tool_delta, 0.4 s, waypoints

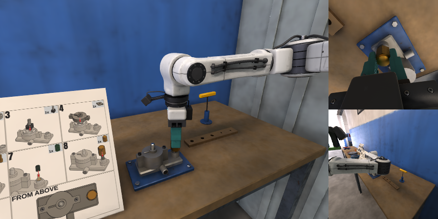R 31 280 434, 0 100 0, 0 0 -100, 26. Base. Camera 364, -1 37 93, 100 2 0

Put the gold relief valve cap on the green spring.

R500500503500500501474
